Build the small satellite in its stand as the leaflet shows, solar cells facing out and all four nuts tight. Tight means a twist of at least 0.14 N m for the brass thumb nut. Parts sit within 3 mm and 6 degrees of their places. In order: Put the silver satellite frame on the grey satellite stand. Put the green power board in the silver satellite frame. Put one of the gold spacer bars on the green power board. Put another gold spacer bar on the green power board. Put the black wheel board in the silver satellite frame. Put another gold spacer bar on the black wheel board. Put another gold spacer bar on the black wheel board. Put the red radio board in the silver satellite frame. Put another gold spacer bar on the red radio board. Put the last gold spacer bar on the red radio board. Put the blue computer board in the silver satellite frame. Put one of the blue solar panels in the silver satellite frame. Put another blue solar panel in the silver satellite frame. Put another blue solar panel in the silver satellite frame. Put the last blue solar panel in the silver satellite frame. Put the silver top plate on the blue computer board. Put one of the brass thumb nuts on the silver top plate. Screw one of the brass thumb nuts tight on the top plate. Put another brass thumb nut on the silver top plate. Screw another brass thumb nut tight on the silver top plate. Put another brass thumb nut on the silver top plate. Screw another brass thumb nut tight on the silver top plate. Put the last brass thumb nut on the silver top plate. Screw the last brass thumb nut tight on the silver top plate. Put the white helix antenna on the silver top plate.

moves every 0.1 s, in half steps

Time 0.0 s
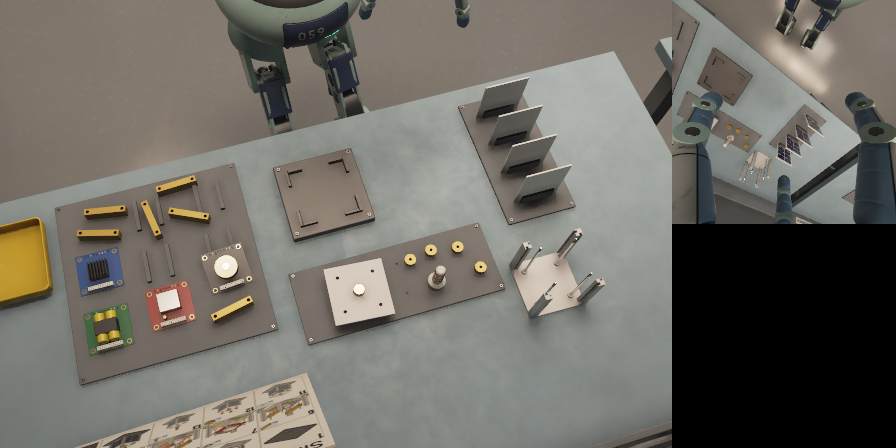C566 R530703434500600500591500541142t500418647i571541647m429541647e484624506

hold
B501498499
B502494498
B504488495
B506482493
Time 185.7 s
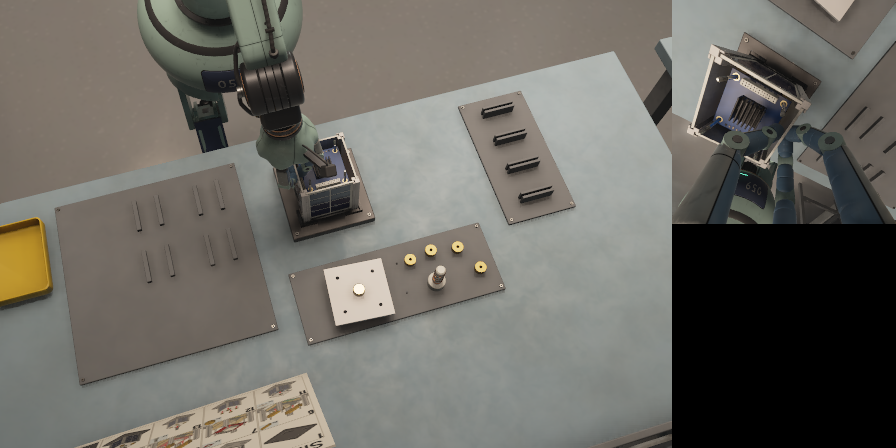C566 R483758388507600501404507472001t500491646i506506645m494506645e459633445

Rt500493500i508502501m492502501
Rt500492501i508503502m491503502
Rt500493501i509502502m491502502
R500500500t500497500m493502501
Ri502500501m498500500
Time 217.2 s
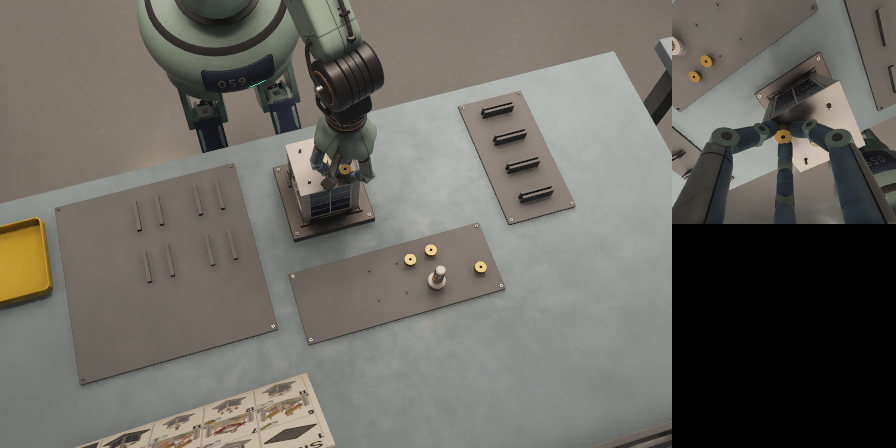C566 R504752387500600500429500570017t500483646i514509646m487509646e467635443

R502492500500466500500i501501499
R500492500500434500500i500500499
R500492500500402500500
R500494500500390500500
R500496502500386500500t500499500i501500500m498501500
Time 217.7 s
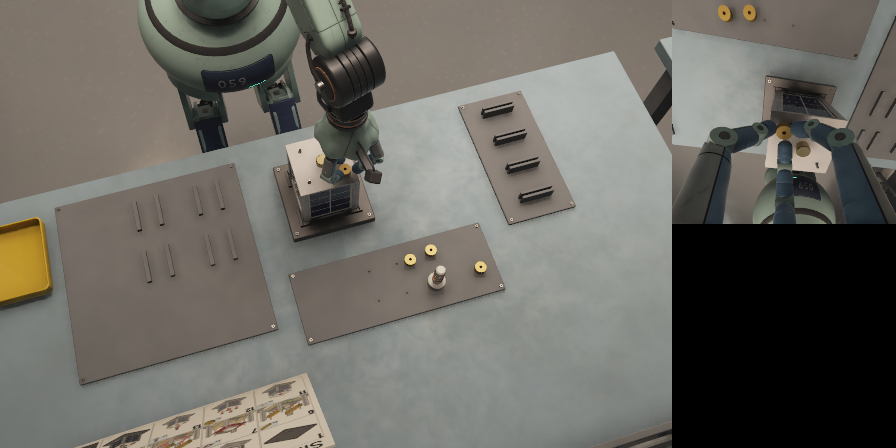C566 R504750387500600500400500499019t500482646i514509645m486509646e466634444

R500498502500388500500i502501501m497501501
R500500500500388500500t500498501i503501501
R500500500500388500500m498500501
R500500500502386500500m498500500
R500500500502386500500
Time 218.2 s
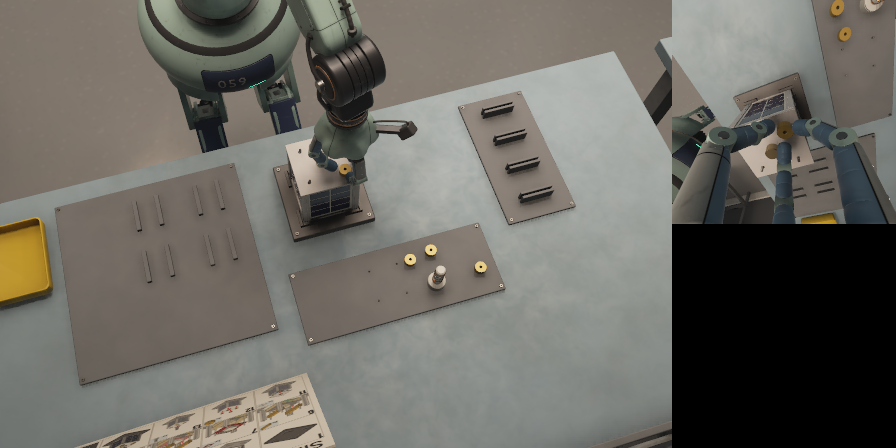C566 R504750387500600500454500411024t500480647i517510646m483510646e466634445

R500502500500386498500
R500500500500388498500
R500500500500386500500
R500500498500384500500
R500500500500386500500
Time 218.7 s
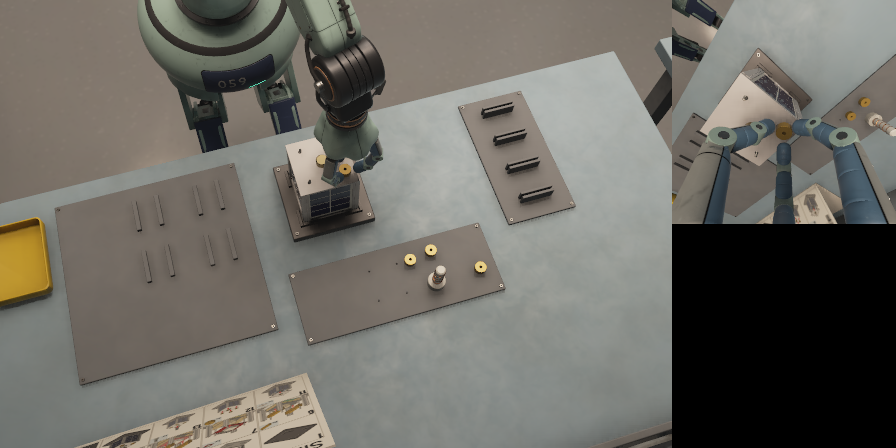C566 R504750387500600500557500418024t500480647i517510646m482510646e466634445

R500500500500386500500
R500500500500386500500
R498500500500388500500
R498500500500386500500
R500500500500386500500
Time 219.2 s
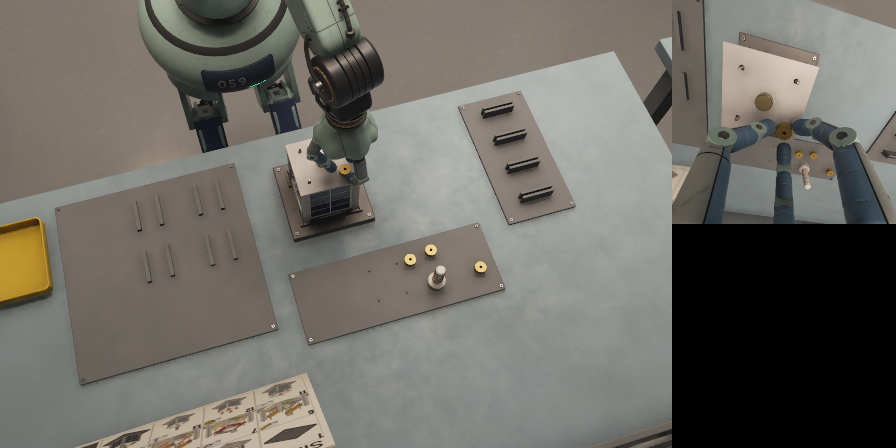C566 R504750387500600500599500511024t500480647i517510646m482510646e466634444

R500500500500386500500
R500500500500388500500
R500500500500386500500
R502500500500384500500
R502500500498388500500
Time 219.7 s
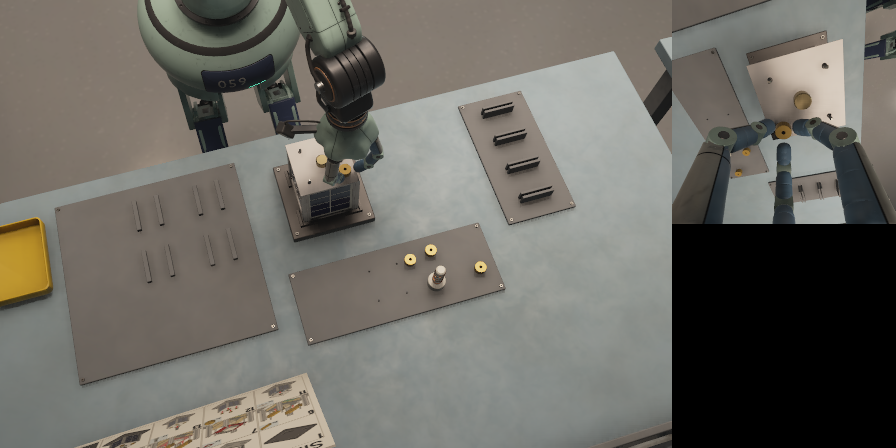C566 R504750387500600500537500593024t500480647i517510646m482510646e466634444

R500502500498386500500
R498506500500390500500
R498510500500416500500
R500510500500446500500
R500506500500472500500
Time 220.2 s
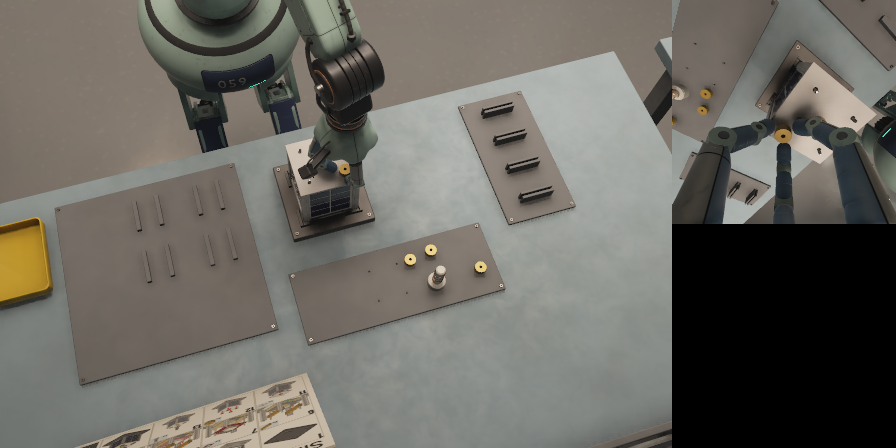C566 R504752387500600500461500592024t500480647i517510646m482510646e467635444

hold
hold
R500500500500502500500t500506500i496498501m504498501
R500500500500504500500
R500500500500506500500t500506500i496498500m504498500
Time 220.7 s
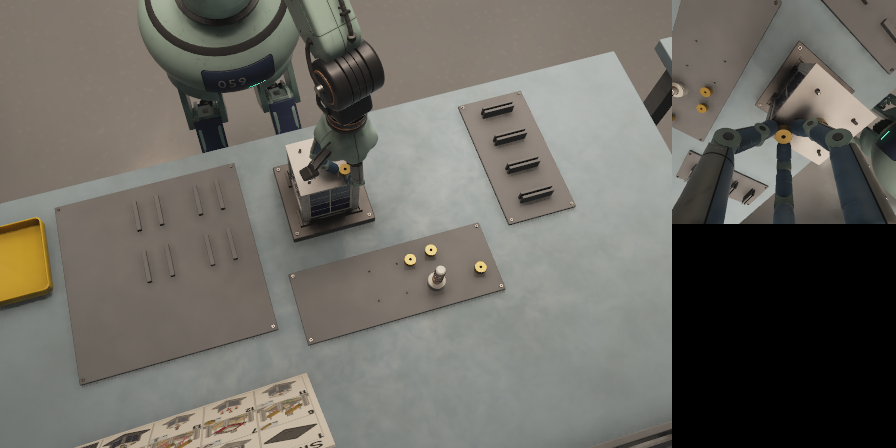C566 R504752387500600500462500592018t500483647i514509647m485509647e467635444

R500500500500510500500t500502499i498499499m502499499
R500502500500520500500t500506497i494496496m506496496
R500502502500532500500t500510494i488493493m511493493
R500502502500564500500t500512494i486492492m514492492
R500500500500594500500t500508496i490496495m508495496
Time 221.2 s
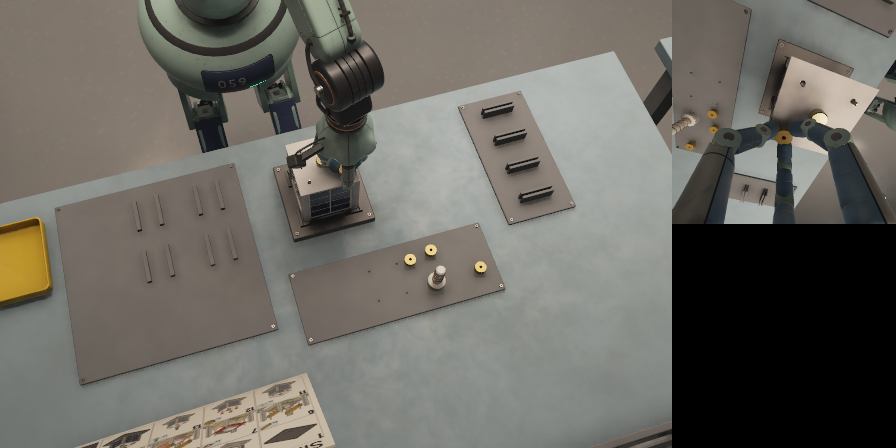C566 R504752387500600500500500600014t500485646i513506646m487508645e467635444

R500498502500604500500t500509496i489496494m509493495
R500498502500610500500t500510495i487495493m510492494
R502500500500608500500t500511495i486494493m512491493
R502500500500608500500
R502498500500610500500i486495493
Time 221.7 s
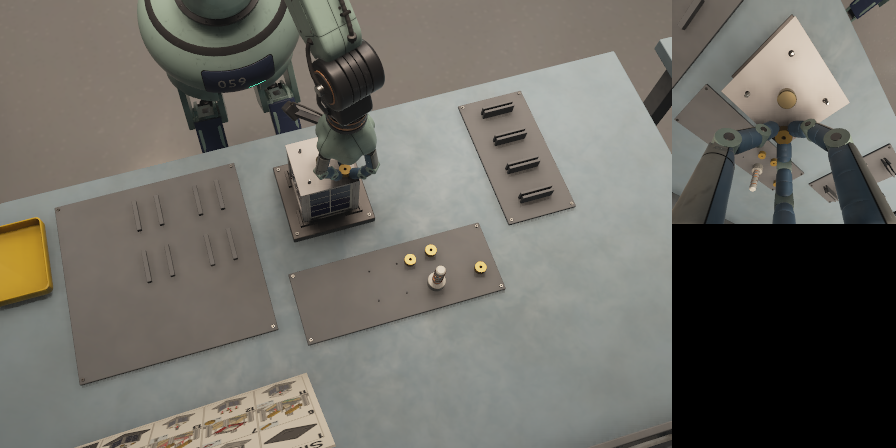C566 R504752387500600500586500551014t500485646i513506646m487508646e467635444

R502500500500608500500
R502500498500608500500
R500498498500608498500
R502498498500610498500
R502498498500608500500
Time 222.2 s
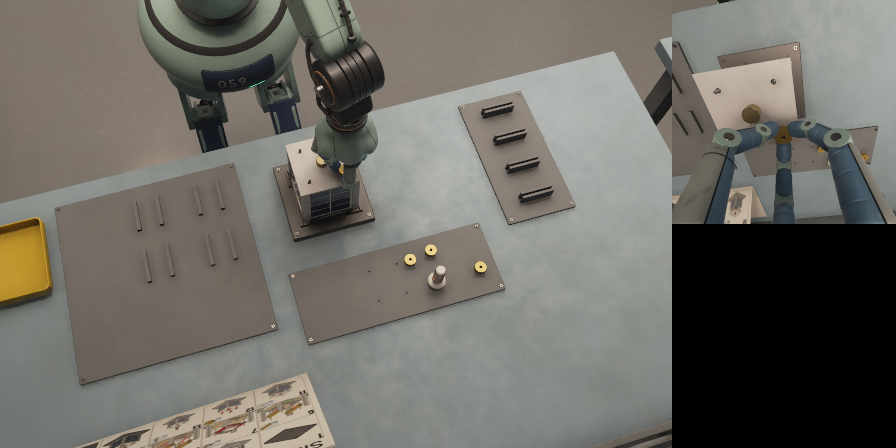C566 R504752387500600500588500452014t500485646i513506646m487507646e467635443

R502498500500610500500
R502498500500608500500
R500500500500610500500
R500500500500610500500
R500500500500610500500
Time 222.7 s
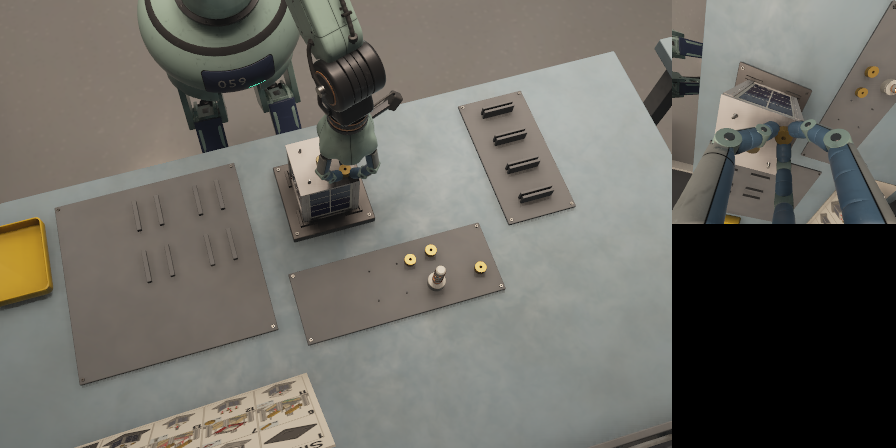C566 R504752387500600500503500400013t500485646i512507646m486508646e467635443

R500500500500608500500
R498498500500610500500
R498500500500608500500
R498500500500608500500
R498500502500610500500
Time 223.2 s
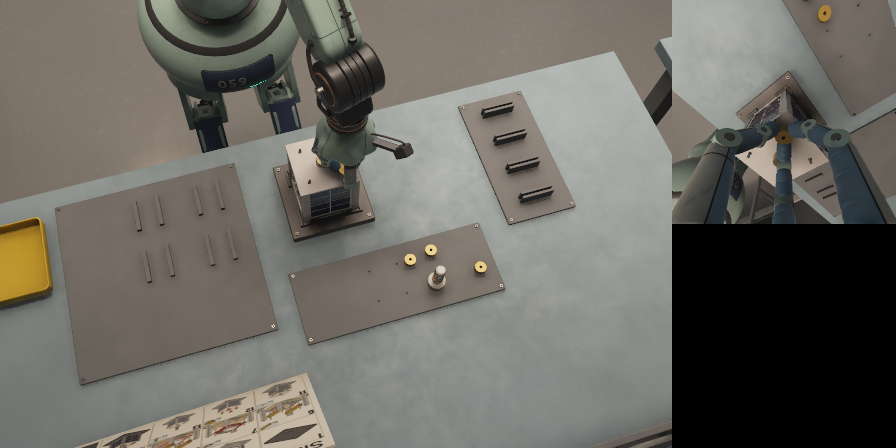C566 R504752387500600500415500447014t500485646i512507646m487508646e467635443

R500500502500610500500
R500500502500608500500
R498500502500608500500
R498500502500608502500
R500500502500602502500
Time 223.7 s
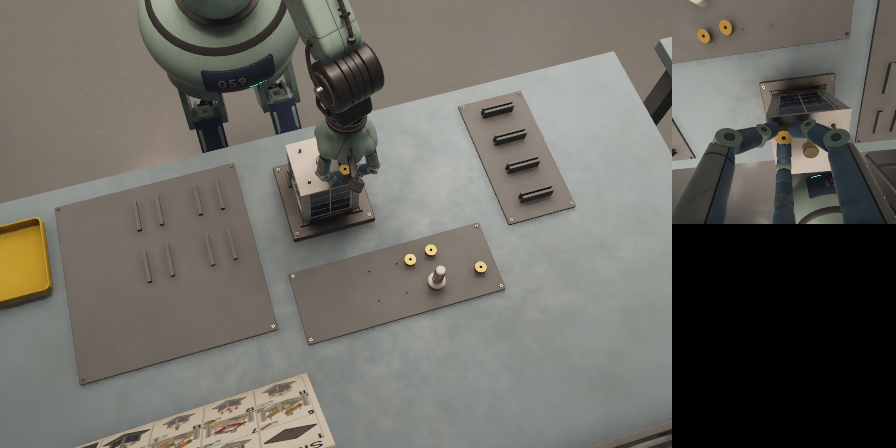C566 R504752387500600500411500545014t500485646i513507646m487508646e467635443

R500500502500592500500
R500500502500556500500
R502500502500518500500
hold
Rt500511494i486496493m512490493
Rt500509496i489497495m509493495
R500500500500498500500t500503499i496499499m503498499
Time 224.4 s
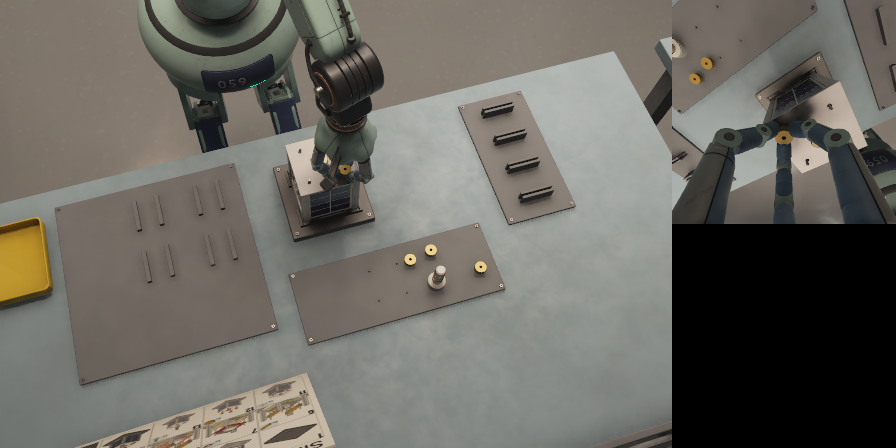C566 R504752387500600500431500573014t500485646i513507646m487508646e467635443

R500500500500494500500t500499500i501500500m499501500
R502498500500482500500t500497500i503501500m497502500
R502494500500466500500t500496500i503502500m497502500
R500492500500434500500
R500492500500404500500m499500500
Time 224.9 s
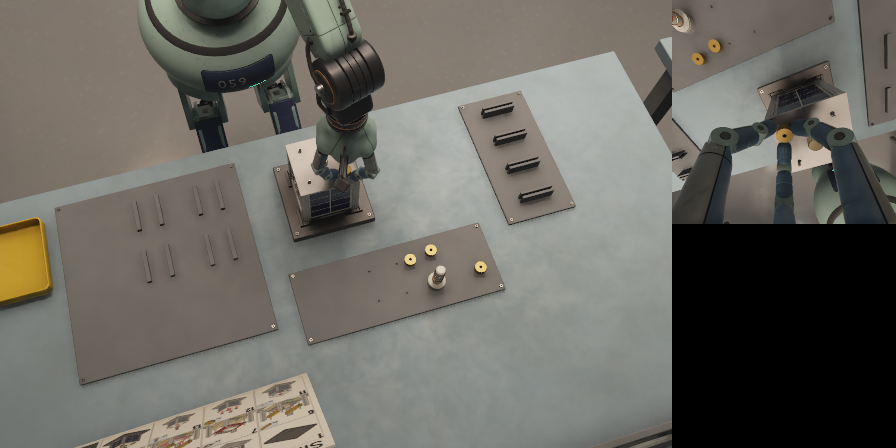C566 R504751387500600500413500549022t500481647i516509646m483510646e467635444

R500494500500390500500t500499500i501501500
R500496500500388500500t500499500i501501500m499500500
R500498500500386500500i501501500
R502498500500386500500i501501500
R500500500500384500500
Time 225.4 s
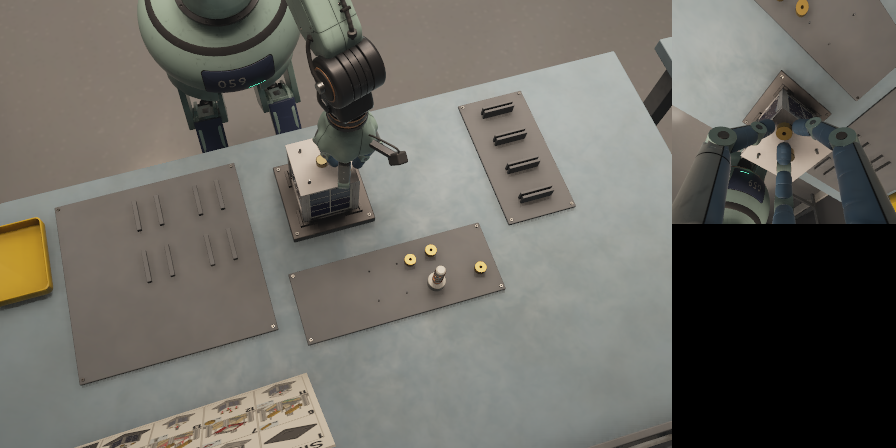C566 R504750387500600500415500447024t500480647i517510646m482510646e466634444

R500500500500388500500
R500500500500386500500
R500500500500386500500
R498500500500388500500
R498500500502388500500
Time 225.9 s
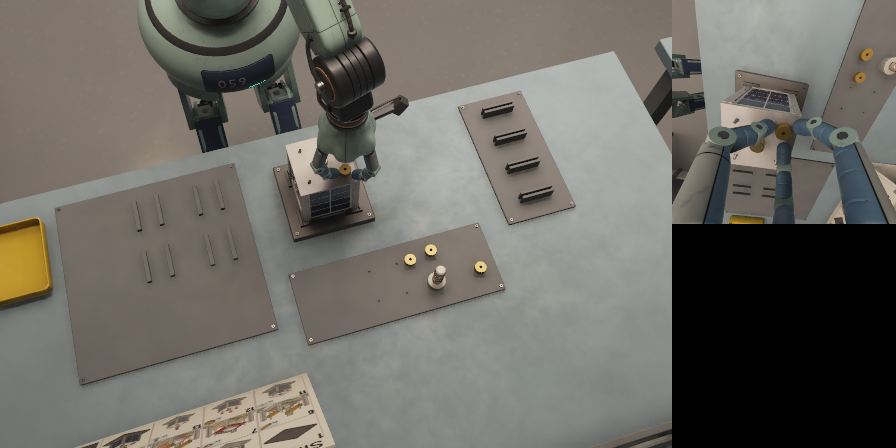C566 R504750387500600500505500400025t500480647i518510646m482510646e466634444

R500500500502386500500
R500500500500386500500
R500500500500386500500
R500500502500388500500
R500500502500386500500
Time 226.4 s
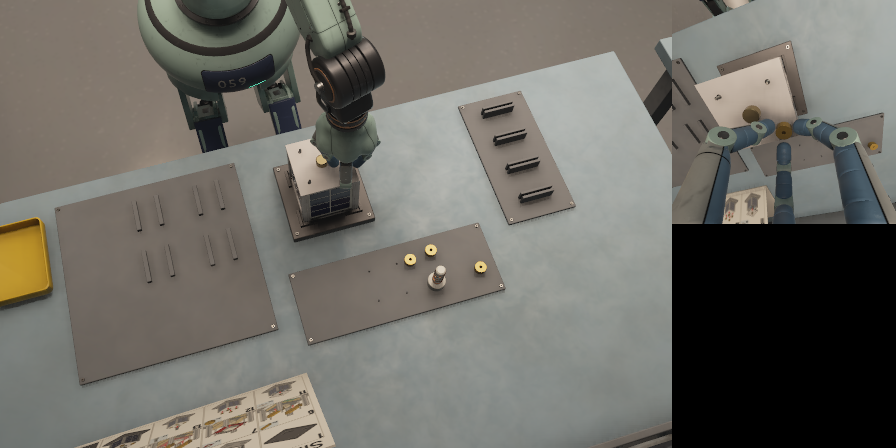C566 R504750387500600500591500459025t500480647i518510646m482510646e466634444

R500500502500388500500
R500500500500386500500
R500500500500386500500
R500502498500386500500
R500502498500386500500
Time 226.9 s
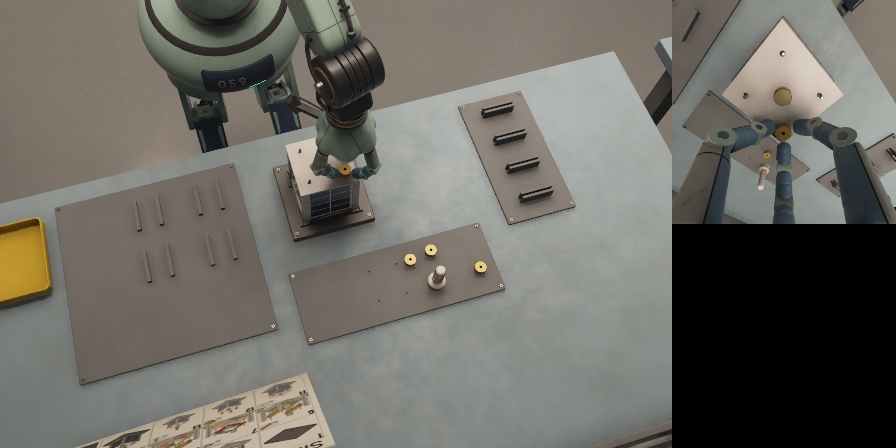C566 R504750387500600500580500561025t500480647i518510646m482510646e466634444

R500500500500386500500
R500500500500388500500
R500502500500388500500
R502508502500392500500
R502510502500416500500
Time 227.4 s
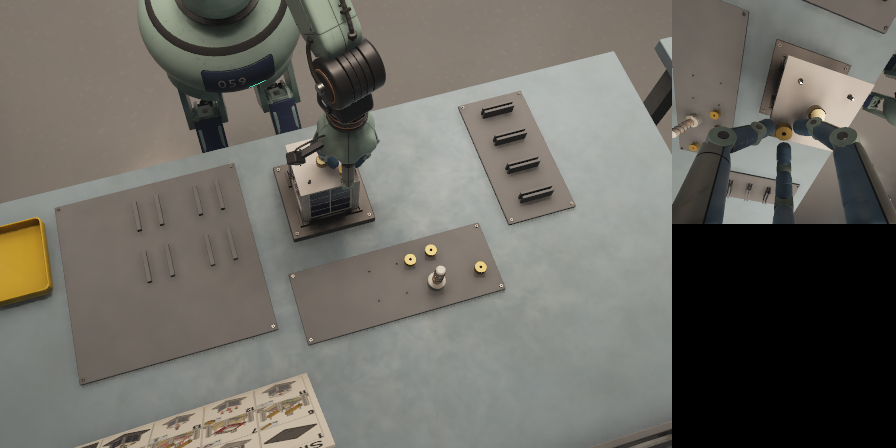C566 R504751387500600500485500599025t500480647i518510646m482510646e467635444

R500510500500446500500
R498506500500472498500
hold
R500500500500498500500
hold
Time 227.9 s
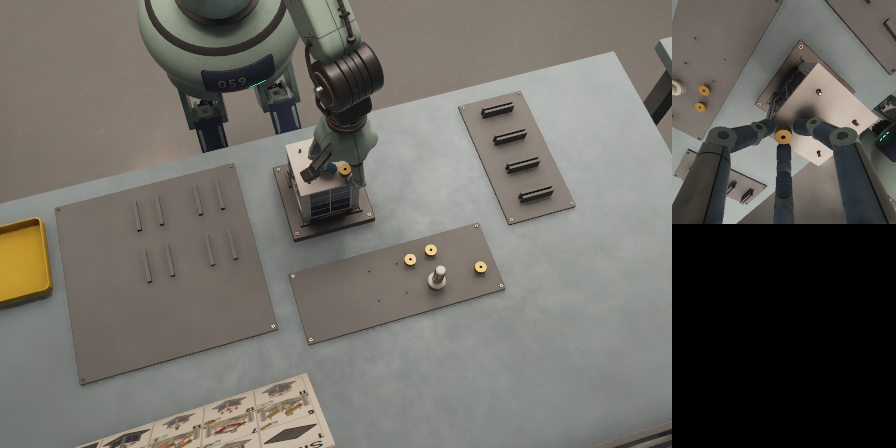C566 R504752387500600501460500591025t500480647i518510646m482510646e467635443

Rt500505500i496497500m504498500
R500500500500504500500
R500500500500506500500t500500499m504498500
R498500500500506500500t500502499i499500500m501500500
R500498500500510500500t500505498i495497497m504498498
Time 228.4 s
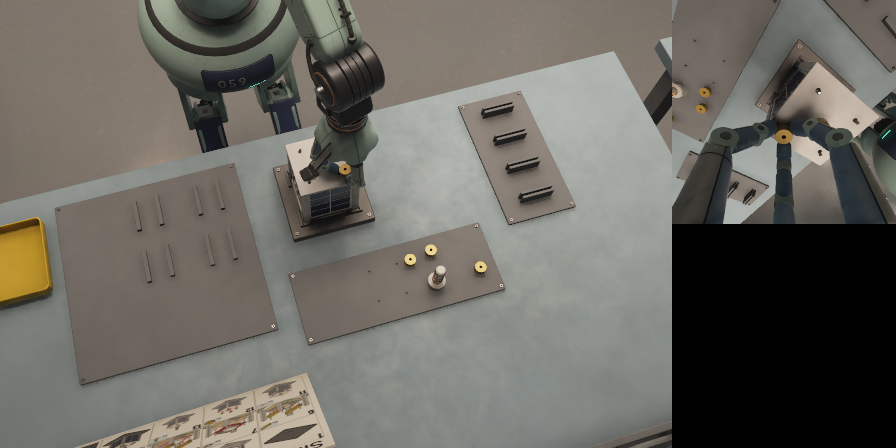C566 R504752387500600500462500593018t500482646i515508647m486508647e467635443

R500498500500518500500t500508497i491495495m508495495
R500500500500532500500t500508497i491495495m509495495
R500500500500564500500t500508496i490495495m509494495
R500500500500594500500t500508497m508495496
R500500500500606500500m508494496
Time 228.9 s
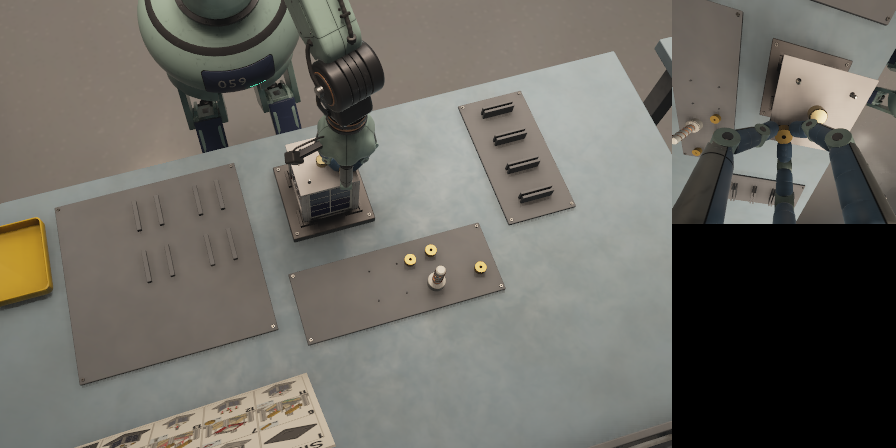C566 R504752387500600500510500599014t500484646i513508646m487508645e467635443

R500500500500610500500t500509496i489494494m510493494
R500500500500610500500t500510495i487493493m512492493
R500498500500608500500t500511495i487492493
R500498500502610500500
R500500500502608500500
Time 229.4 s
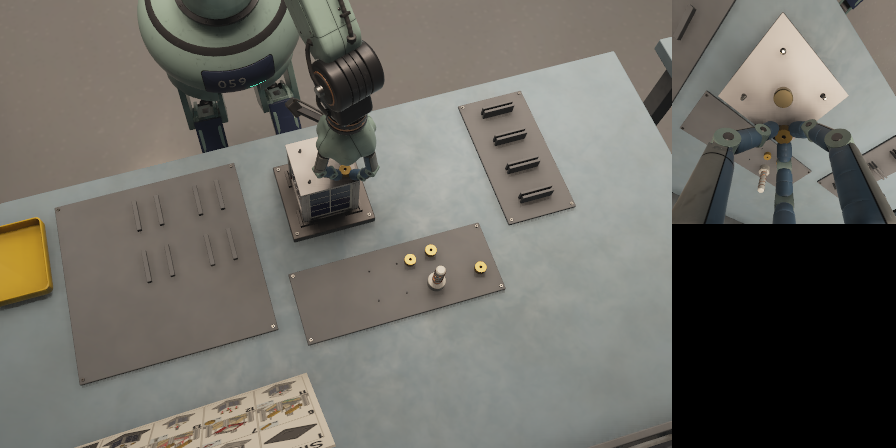C566 R504752387500600500591500542014t500485646i513507646m487508645e467635443

R500498500500610500500
R500498500500610500500
R500498500500608500500
R500498502500610500500
R500498502500610500500
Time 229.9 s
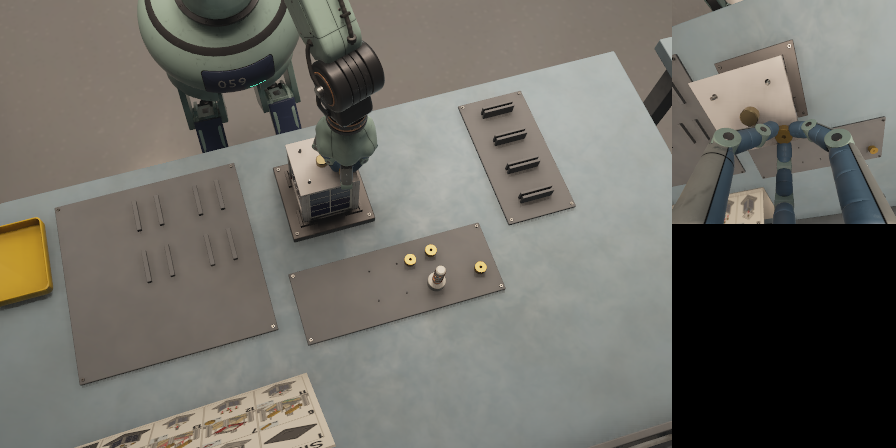C566 R504752387500600500582500443014t500485646i513508646m487508645e467635443

R500498500500608500500
R502498500500610500500
R502498500500610500500
R502500500500610500500
R502500500500608500500
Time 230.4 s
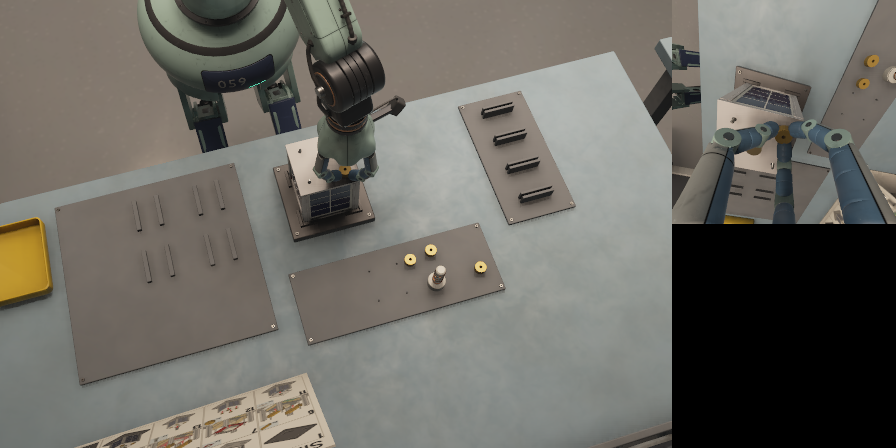C566 R504752387500600500492500400014t500485646i512508646m487508646e467635443

R502500500500608500500
R502500500500610500500
R502500500500610500500
R502500500498608500500
R502500500498610500500
